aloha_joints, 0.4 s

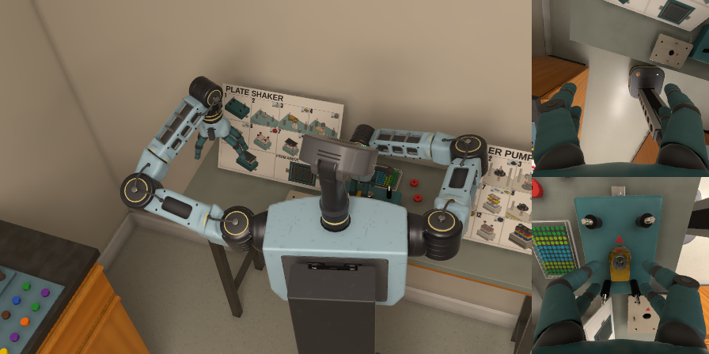R joints 87 24 -100 96 -94 80 88, 451 -48 96, 0 -1 -100, -96 27 0, 53, tips 18 -33 131, 19 36 131, -19 36 131, -19 -37 131. L joints 110 77 -79 113 -73 116 -50, 379 347 345, 0 0 -100, 0 -100 0, 112, tips 19 66 131, 19 -66 131, -19 -66 131, -19 66 131. Torso joints 780. Base. Camera -830 -96 1638, 64 17 -75, 12 -98 -12
[1.918, 1.352, -1.386, 1.968, -1.277, 2.017, -0.880, 1.00, 0.019, 0.066, 0.131, 0.019, -0.066, 0.131, -0.019, -0.066, 0.131, -0.019, 0.066, 0.131, 1.524, 0.424, -1.745, 1.674, -1.634, 1.388, 1.534, 0.48, 0.018, -0.033, 0.131, 0.019, 0.036, 0.131, -0.019, 0.036, 0.131, -0.019, -0.037, 0.131, 0.780, 0.000, 0.000, 0.000]

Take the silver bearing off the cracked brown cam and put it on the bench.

[1.918, 1.353, -1.386, 1.969, -1.277, 2.016, -0.880, 1.00, 0.019, 0.066, 0.131, 0.019, -0.066, 0.131, -0.019, -0.066, 0.131, -0.019, 0.066, 0.131, 1.513, 0.419, -1.771, 1.667, -1.647, 1.357, 1.536, 0.32, 0.018, -0.026, 0.131, 0.019, 0.026, 0.131, -0.019, 0.026, 0.131, -0.019, -0.026, 0.131, 0.780, 0.000, 0.000, 0.000]
